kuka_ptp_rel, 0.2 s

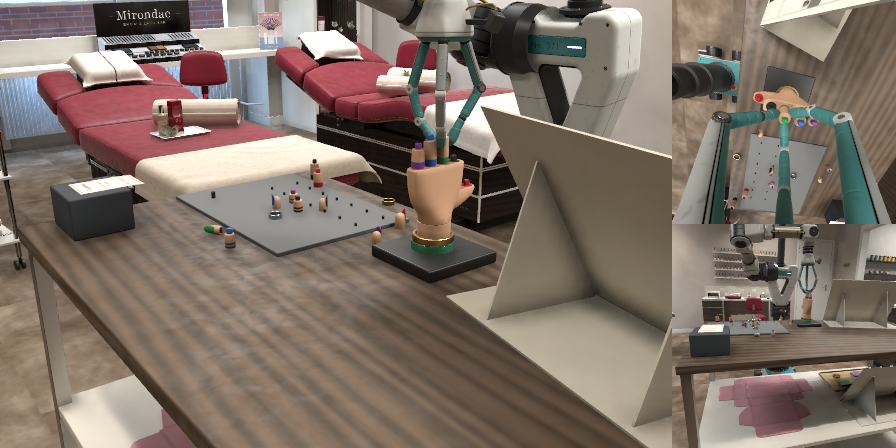R joints 120 23 -92 104 -67 90 -79, 415 37 1050, 3 3 -100, 94 -35 1, 13, tips 0 -13 197, 13 7 198, -9 6 197. Torso joints 279. Base. Camera 1196 757 1285, -59 -74 -33, -78 63 -2

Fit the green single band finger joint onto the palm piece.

PTP_REL {A1 0.29, A2 0.03, A3 0.30, A4 -0.32, A5 0.35, A6 0.44, A7 -0.20}
GRIP(0.0)
SET_middle({middle_x -1.1, middle_y 0.4, middle_z 0.6})
